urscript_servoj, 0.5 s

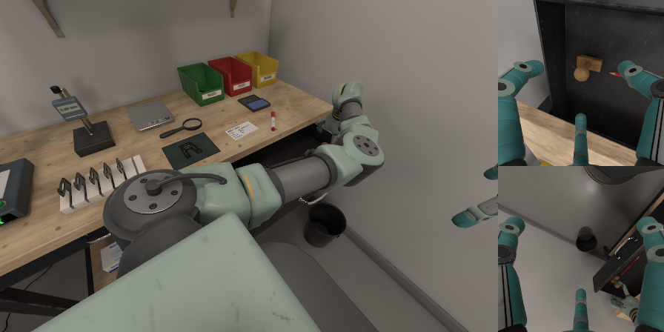R joints 122 19 -94 94 -99 116 126, 446 -51 391, 0 0 -100, 0 100 0, 142, tips 0 -82 147, 71 41 147, -71 41 147. L joints 80 -13 76 57 -42 -86 19, 712 362 139, 35 15 -93, -74 -56 -37, 102, tips 0 59 147, 52 -30 148, -50 -29 147. Torso joints 330. Camera 73 65 618, 39 56 -73, 82 -58 0
servoj([2.1253, 0.3391, -1.6393, 1.6417, -1.7216, 2.0281, 2.2015]) # right
rq_move(0) # right
set_thumb([0.000, -0.082, 0.147]) # right
set_index([0.071, 0.041, 0.147]) # right
set_middle([-0.071, 0.041, 0.147]) # right
servoj([1.3924, -0.2253, 1.3301, 0.9881, -0.7407, -1.5082, 0.3245]) # left
rq_move(72) # left
set_thumb([0.000, 0.059, 0.147]) # left
set_index([0.052, -0.030, 0.148]) # left
set_middle([-0.050, -0.029, 0.147]) # left
set_torso([0.330])

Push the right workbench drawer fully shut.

servoj([2.1267, 0.3388, -1.6394, 1.6394, -1.7209, 2.0293, 2.1993]) # right
servoj([1.5367, -0.3728, 1.4233, 0.8690, -0.8957, -1.7883, 0.7164]) # left
rq_move(0) # left
set_thumb([0.000, 0.083, 0.146]) # left
set_index([0.071, -0.041, 0.147]) # left
set_middle([-0.070, -0.041, 0.147]) # left
set_torso([0.329])
